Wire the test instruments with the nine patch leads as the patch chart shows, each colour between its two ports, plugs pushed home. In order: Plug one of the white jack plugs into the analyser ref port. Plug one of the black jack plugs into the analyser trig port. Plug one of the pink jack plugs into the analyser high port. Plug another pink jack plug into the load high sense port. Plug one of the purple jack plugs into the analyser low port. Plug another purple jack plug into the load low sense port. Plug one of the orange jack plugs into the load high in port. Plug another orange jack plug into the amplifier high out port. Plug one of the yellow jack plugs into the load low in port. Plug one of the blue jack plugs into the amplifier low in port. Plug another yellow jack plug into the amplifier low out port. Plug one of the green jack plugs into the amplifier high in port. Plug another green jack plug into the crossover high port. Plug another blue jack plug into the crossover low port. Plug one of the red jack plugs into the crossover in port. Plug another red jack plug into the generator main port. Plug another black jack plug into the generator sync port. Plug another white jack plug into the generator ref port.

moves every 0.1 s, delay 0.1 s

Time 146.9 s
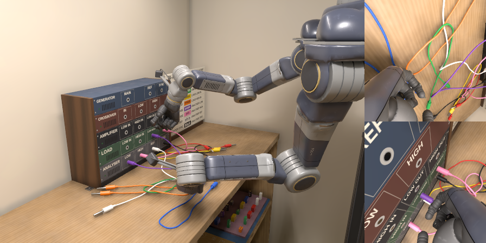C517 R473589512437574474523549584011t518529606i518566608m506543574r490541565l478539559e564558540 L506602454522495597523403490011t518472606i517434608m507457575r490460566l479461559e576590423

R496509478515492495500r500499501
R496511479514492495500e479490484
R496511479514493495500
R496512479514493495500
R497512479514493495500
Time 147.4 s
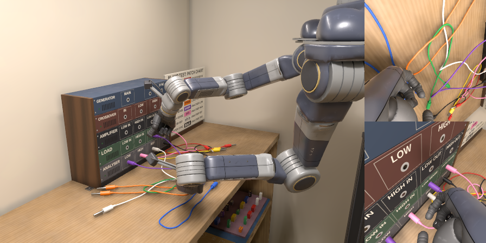C517 R470595501449585489513521597011t518529606i518566608m506543574r490540566l479539559e552553532 L506602454522495597523403490011t518472606i517434608m507457575r490460566l479461559e576590423

R497511481513493495500
R498509485510494496500
R499506489507496497500
R500503494504498499500
hold
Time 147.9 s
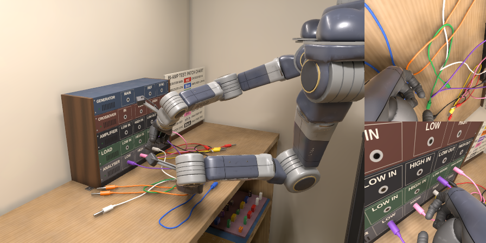C517 R469601493456590501504501600011t518529606i518566608m506543574r490540566l479539559e544551521 L506602454522495597523403490011t518472606i517434608m507457575r490460566l479461559e576590423

hold
hold
R501499500
hold
R502500500 L502500500
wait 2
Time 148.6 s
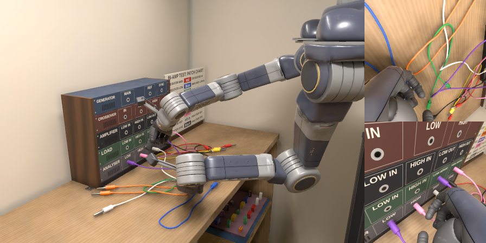C517 R469601493455590501504500600011t518529606i518566608m506543574r490540566l479539559e544552521 L507602454522495597523403490011t518472606i517434608m507457575r490460566l479461559e576590423

R501499500
hold
B500501500
B502508500
B504521499
B507535498
R498499494501500499500 B510546498
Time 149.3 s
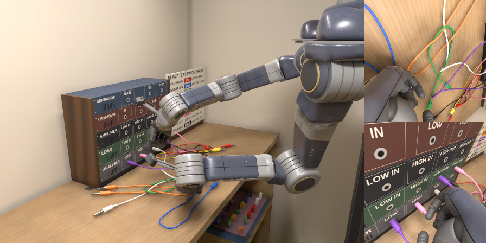C517 R468601491455589501504501600011t518529606i518566608m506543574r490540566l479539559e542552517 L505602452522495597523403490011t518472606i517434608m507457575r490460566l479461559e574590419

B512553498
B512556497
B511554497
B510547498
B508537499
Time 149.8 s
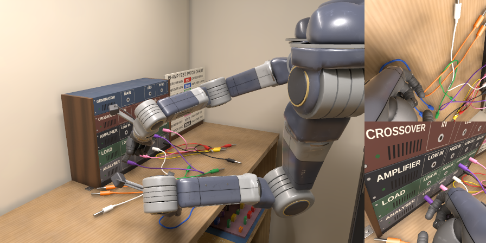C517 R453601465456590502505500600011t518529606i518566608m506543574r490540566l479539559e529551492 L490602425523495597522403489011t518472606i517434608m507457575r490460566l479461559e560590394

B505525499
B502511499
hold
hold
hold
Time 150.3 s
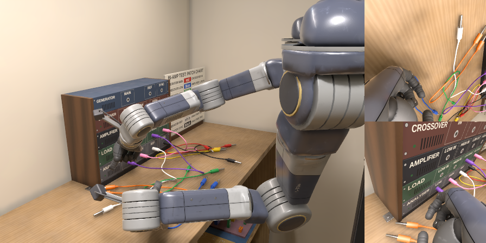C517 R447601456456590502505500600011t518529606i518566608m506543574r490540566l479539559e523552482 L484602415524495597522403489011t518472606i517434608m507457575r490460566l479461559e554590384

hold
hold
hold
hold
L502499501
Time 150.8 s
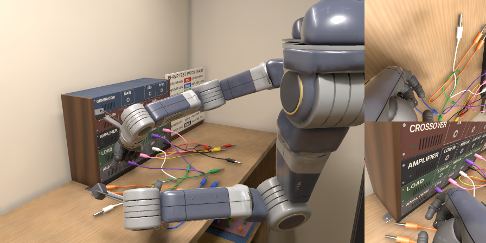C517 R448601456456590502505500600011t518529606i518566608m506543574r490540566l479539559e523551482 L484602416523495597522403489011t518472606i517434608m507457575r490460566l479461559e554590384

hold
R500501500
R497509499500498500500
R493520499500495500500
R489532500500493500500
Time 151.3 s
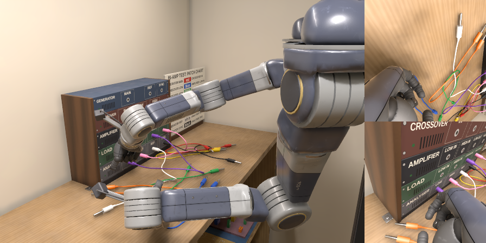C517 R447603456456590501504500600011t518529606i518566608m506543574r490540566l479539559e523552482 L485602416523495597522403489011t518472606i517434608m507457575r490460566l479461559e554590384

R486540501500492500500e501511491
R487538500500493500500e500509490
R490531500501494501500e500509490
R495523500500496501500
R500516499
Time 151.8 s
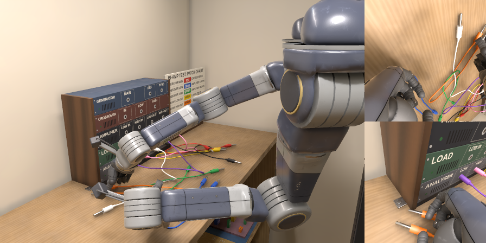C517 R440622456456590496491500600011t518529606i518566608m506543574r490540566l479539559e524558477 L485602416523495597522403489011t518472606i517434608m507457575r490460566l479461559e554590384

R501508498
R502507495
R502507494
R502507494499500499500i499499501
R501509496i499499501
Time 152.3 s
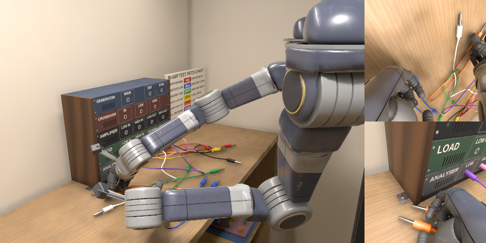C517 R440625455455589497490499599011t518529606i518566607m506543574r490540566l479539559e524559475 L485602416524495597523403489011t518472606i517434608m507457575r490460566l479461559e554590384

R501510499t500503500i500498501
Rt500505500i500496501 L500500500
R501510500
R501510500i500497501
Ri500498502
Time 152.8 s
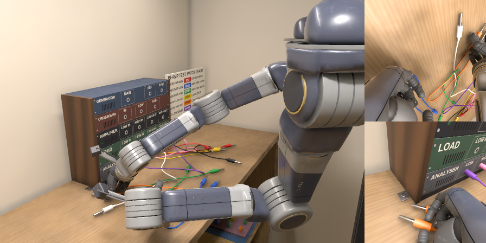C517 R439626454455590498490497599004t518533606i519560606m506543574r490540566l479539559e524560474 L485602416523495597523403489011t518472606i517434608m507457575r490460566l479461559e554590384

Rt500499499i500499500
Rt500505497i501493496m500500498r500501498l500500499
Rt501512494i502488493m500500497r500500497l500500497
Rt501515493i503487492m500500497
Ri503486493m500500497r500500497
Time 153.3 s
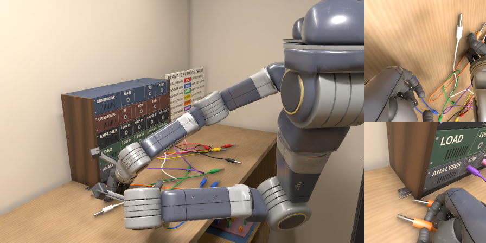C517 R440628454456590496489499599001t518534604i519558606m506543572r490540564l479540558e524560474 L485602416523495597522403489011t518472606i517434608m507457575r490460566l479461559e554590384

Rt501515493m500500497r500500497l501501498
Ri503485493m500500497l501501498
Ri503485492m500500497r500500497l500501498
hold
Rt501516492m500500497r500501497l500500498
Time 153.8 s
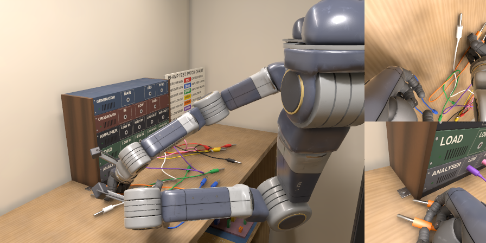C517 R440628454456590496489500599001t518535605i519557607m506543567r490540560l479541554e524560474 L485602416523495597523403489011t518472606i517434608m507457575r490460566l479461559e554590384

R502493500
R503481500m500501498r500501498l500501498
R506466502498501501500t501513493i502487492m500501498r499501498l500501498e500488516
R512456503495503501500t501508496i502491495e502485522
R516452504492506501500t500507496i500492495m500501498r500501499e505487524
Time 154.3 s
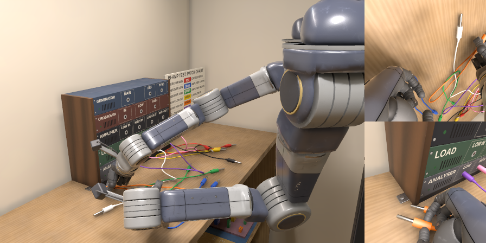C517 R441620454456590495490501600001t518535606i520558607m506544564r490541557l478541552e525558478 L484602416523495597522403489011t518472606i517434608m507457575r490460566l479461559e554590384

R519452505489508501500t502509495i499491494m500501499r500502499e508490523
R522453506488509501500t502511494i501489494e511492523
R525454507488509501500t502513493i502488493e512493522
R529457509487509501500t502515492i502486491e515496522 L501499507501501501500e500502497
R532460512487509502500t502516491i499485490m500500501e518499522 L501497517503503502500e500503494
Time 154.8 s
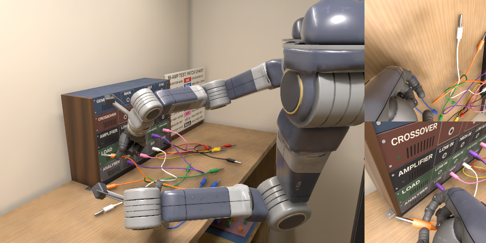C517 R451594457452586484504520598002t518534606i523557607m506545562r490543556l478542551e530552492 L485602416524495597522403489011t518472606i517434608m507457575r490460566l479461559e554590384

R535468519487510502500t504516491i497487491e525504523 L501497528505505502500e498500499
R536478528487510501500t504518490i501484490e532509524 L500496537507506503500
R534490536487509501500e540514524 L499495542508507504500
R532500541487509501500e547519521 L500494544508507504500
R527510542487510501500t503517491i503485490e549521514 L500494544508507504500
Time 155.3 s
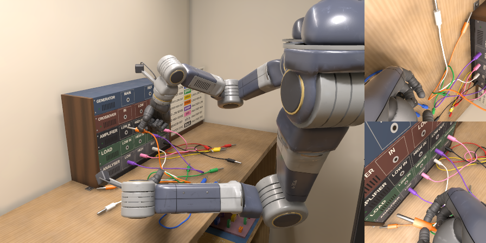C517 R469579470446579473520544588001t517535606i519557607m506545563r490543556l478542551e546556505 L485600433534486593525406477011t518472606i517434608m507457575r490460566l479461559e552589386

R522518542487509502500t502512494i502488493m500500499e548522507 L500494544508508505500
R515526539488509502500t502508497i501492496e543524500 L499494544508508505500
R509533536488509501500e535523494 L499494544508507504500
R503533530489508501500e524518491 L499494542508507504500
R498529523492507501500t502510495i501491495e514513492 L499495540508506504500
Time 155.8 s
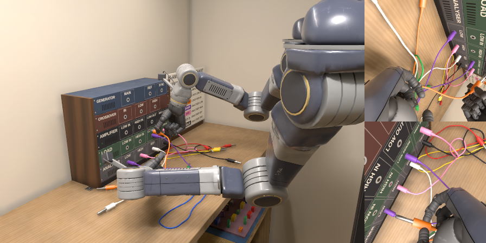C517 R479589491438570465531563571002t518534606i520557607m506545562r490543556l478542551e571569508 L485596455548476585528413460011t518472606i517434608m507457575r490460566l479461559e546583395

R492523517496504501500t502512494i502490494m500500501e502506496 L500495533506505503500
R488516513498502500500t502514493i503488493e494500499 L500496523504504502500
R486510510t502515492i503486492e489497500 L500498512502502501500
R485508508t501513494i502488493e488496501 L501499504501500501500
R490505505t501510495i502490494m500500499 L501499499
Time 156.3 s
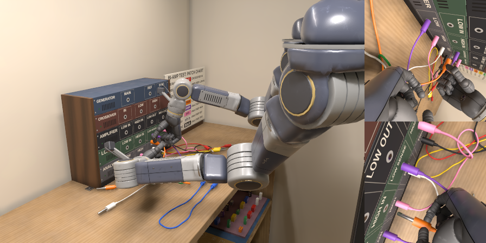C517 R474603503435566462536571561001t519535606i518557607m506545563r490543556l478542551e572572506 L485594474558470575527420447011t518472606i517434608m507457575r490460566l479461559e538577400

Rt501508496i500491495
hold
R501499499i500492495
Rm500500501
hold
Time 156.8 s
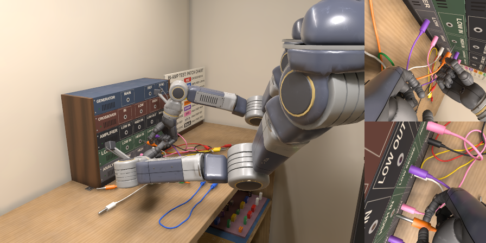C517 R471605504435566463536571561002t518534606i520557608m506545562r490543556l478542551e570571506 L485594474558470576528420447011t518472606i517434608m507457575r490460566l479461559e538577401

R500499498
L500499498
R500499498
hold
hold
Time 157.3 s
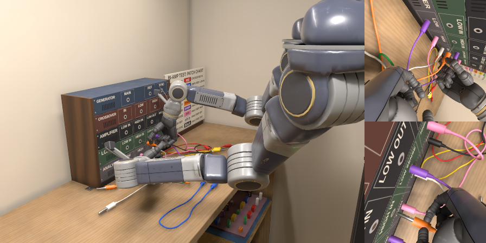C517 R471605504435566463536571561002t519534606i519557607m506545563r490543556l478542551e570571506 L484594474558470576528420447011t518472606i517434608m507457575r490460566l479461559e538577401

hold
R500498499
R498498499
R496499499
R496499500
R497499501
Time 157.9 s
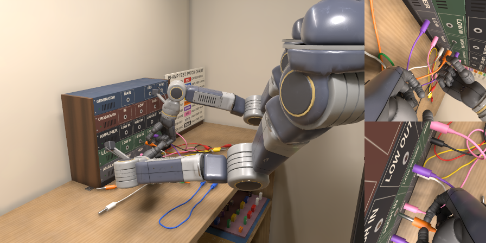C517 R469604504435566463536571561002t519534606i519557607m506545563r490543556l478542551e569571506 L484594474558470576528420447011t518472606i517434608m507457575r490460566l479461559e538577401

R498498502
R499497502501501502500
R499497502502503503500
R499498502503505504500
R498499502503505504500
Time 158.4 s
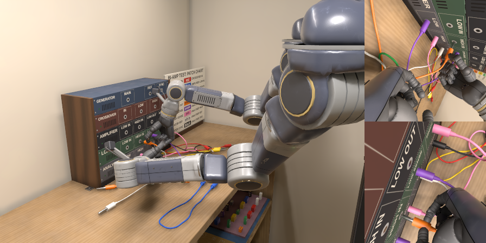C517 R468604506431564466536571561002t519534606i519557607m506545563r490543556l478542551e568571506 L484594474558470576528420447011t518472606i517434608m507457575r490460566l479461559e538577401

R498499501503505504500
R498499501503505505500
R498499501502504504500t501509496i502490494
Rt501511495i502489493
Rt502513494i503487492
